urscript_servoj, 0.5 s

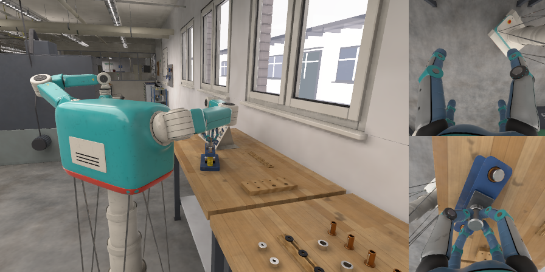R joints 86 30 -68 60 -91 94 -53, 563 -127 152, -4 1 -100, 17 -98 -1, 18, tips 0 -17 122, 15 0 122, 0 14 122, -17 0 122. L joints 67 109 -45 129 -63 94 -48, 292 402 277, 0 0 -100, 0 -100 0, 126, tips 0 73 123, 73 0 123, 0 -73 123, -73 0 123. Torso joints 500. Base. Camera -608 -738 529, 84 47 -26, 49 -87 1
servoj([1.4946, 0.5149, -1.1851, 1.0534, -1.5926, 1.6470, -0.9188]) # right
rq_move(219) # right
set_thumb([0.000, -0.017, 0.122]) # right
set_index([0.015, 0.000, 0.122]) # right
set_middle([0.000, 0.014, 0.122]) # right
set_ring([-0.017, 0.000, 0.122]) # right
servoj([1.1621, 1.9042, -0.7850, 2.2507, -1.0949, 1.6490, -0.8405]) # left
rq_move(0) # left
set_thumb([0.000, 0.073, 0.123]) # left
set_index([0.073, 0.000, 0.123]) # left
set_middle([0.000, -0.073, 0.123]) # left
set_ring([-0.073, 0.000, 0.123]) # left
set_torso([0.500])
set_base([0.000, 0.000, 0.0000])

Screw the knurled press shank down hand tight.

servoj([1.4984, 0.5106, -1.1699, 1.0504, -1.6012, 1.6674, -0.0730]) # right
rq_move(250) # right
set_thumb([0.000, 0.014, 0.099]) # right
set_index([-0.025, 0.000, 0.086]) # right
set_middle([0.000, -0.024, 0.086]) # right
set_ring([0.023, 0.000, 0.086]) # right
servoj([1.1687, 1.9048, -0.7801, 2.2442, -1.0878, 1.6592, -0.8427]) # left
set_torso([0.496])
set_base([0.000, 0.000, -0.0002])
